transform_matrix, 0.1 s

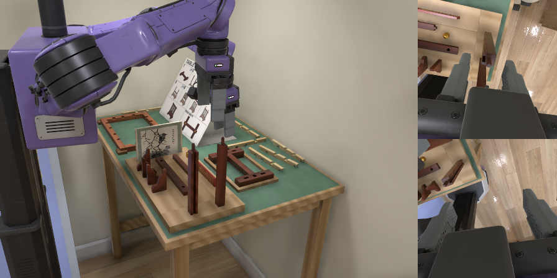R 378 -311 362, 0 0 -100, 0 -100 0, 94. L 460 -181 248, 13 3 -99, 20 -98 -1, 46. Base. Camera 141 -1060 653, 27 86 -43, 96 -29 3
right matrix: 1.000 0.001 0.000 0.378 0.001 -1.000 0.000 -0.311 0.000 0.000 -1.000 0.362; gripper: 0.094
left matrix: 0.971 0.203 0.128 0.460 0.200 -0.979 0.032 -0.181 0.132 -0.006 -0.991 0.248; gripper: 0.046
base: 0.000 0.000 0.000

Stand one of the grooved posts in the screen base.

right matrix: 1.000 0.001 0.001 0.378 0.001 -1.000 0.001 -0.310 0.001 -0.001 -1.000 0.362
left matrix: 0.970 0.203 0.131 0.460 0.201 -0.979 0.027 -0.181 0.134 0.000 -0.991 0.248
